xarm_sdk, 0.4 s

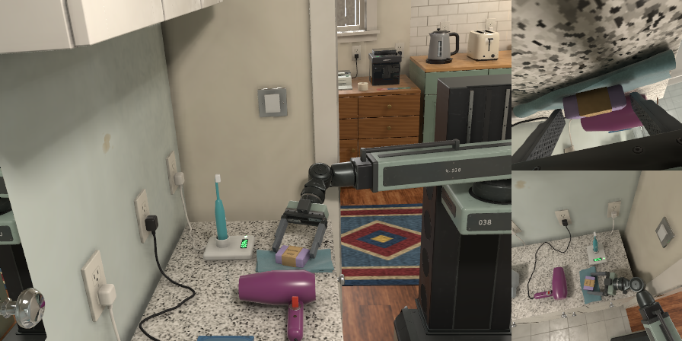R 351 -614 37, 84 -29 -46, 34 94 1, 94. Camera 1523 -555 714, -93 -11 -36, -9 99 -8
arm.set_servo_cartesian([350.8, -614.0, 36.7, 178.9, 62.5, 159.4])
arm.set_gripper_position(729)

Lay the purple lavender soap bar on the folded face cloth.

arm.set_servo_cartesian([350.8, -614.0, 85.0, 179.0, 62.4, 159.4])
